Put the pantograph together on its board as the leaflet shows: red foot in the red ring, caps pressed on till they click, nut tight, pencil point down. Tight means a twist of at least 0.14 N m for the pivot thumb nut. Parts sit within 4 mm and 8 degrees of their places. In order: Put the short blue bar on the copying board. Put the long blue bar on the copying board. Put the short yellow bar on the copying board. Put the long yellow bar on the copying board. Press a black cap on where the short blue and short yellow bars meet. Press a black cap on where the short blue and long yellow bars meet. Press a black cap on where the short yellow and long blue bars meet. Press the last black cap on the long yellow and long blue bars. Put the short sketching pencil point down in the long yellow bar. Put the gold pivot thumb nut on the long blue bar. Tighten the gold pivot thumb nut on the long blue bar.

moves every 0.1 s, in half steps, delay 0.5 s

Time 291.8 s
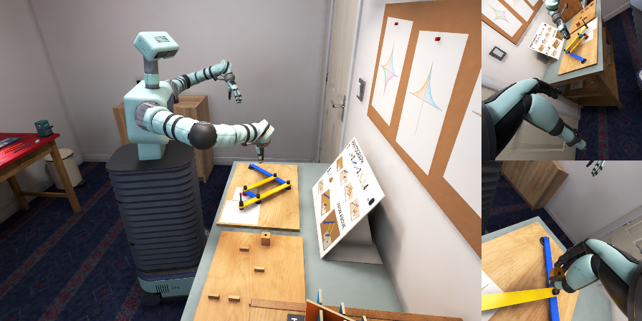C528 R511648531500600500503500600016t513524605i518552605m503552605e462588458 L481616666500600501443499582080t513510603i518411604m503410605e402593701

R483518545501464499500
R483520545501466499500e520518554
R483522545500466497500
R483522545501464496500
R481522545503464497500
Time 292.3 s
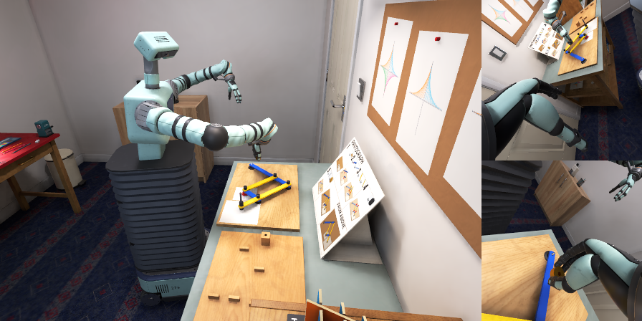C528 R508653544501600501470500595016t513524605i518552605m503552605e470594470 L481616666500600501443499582080t513510603i518411604m503410605e401593701

R481522545501466499500
R481524543500466497500
R481522540500468497500
R488512524500480497500
hold
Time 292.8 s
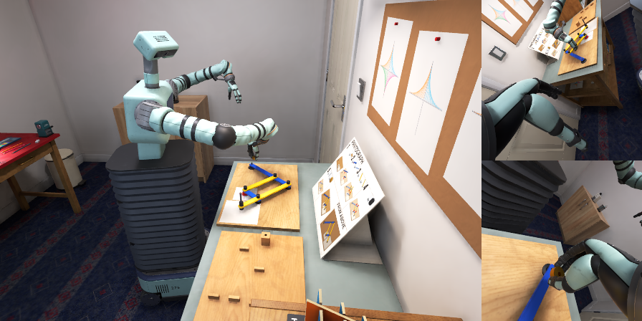C528 R504660558503600503436500577016t513524605i518552605m503552605e476601488 L481616666500600501443500582080t513510603i518411604m503410605e401593701

hold
Ri500495499
hold
hold
hold
